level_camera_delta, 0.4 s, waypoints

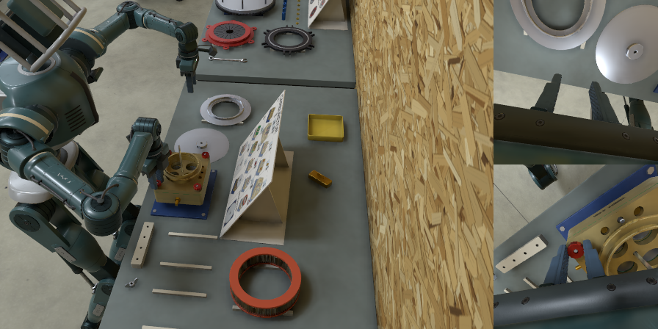R -286 1083 1080, -1 100 0, 44 0 90, 23. L -212 1037 1526, 0 100 0, -11 0 -99, 43. Base. Camera 2019, -1 68 73, 100 1 0

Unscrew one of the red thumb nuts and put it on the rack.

R500495500500403499477 L500500500 B500500500
